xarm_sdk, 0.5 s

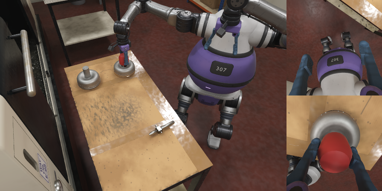R 245 -563 93, 0 0 -100, -71 -71 0, 59. L 373 -50 373, 0 0 -100, 0 -100 0, 100. Camera 1155 -99 870, -63 -24 -74, -35 94 -1
right.set_servo_cartesian([244.6, -562.8, 93.1, 179.8, 0.0, -45.1])
right.set_gripper_position(503)
left.set_servo_cartesian([373.5, -50.0, 373.0, 180.0, 0.0, 0.1])
left.set_gripper_position(850)

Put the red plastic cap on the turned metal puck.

right.set_servo_cartesian([244.1, -564.1, 88.3, 179.8, 0.0, -45.2])
right.set_gripper_position(462)
left.set_servo_cartesian([373.3, -50.3, 373.3, 180.0, 0.0, 0.0])
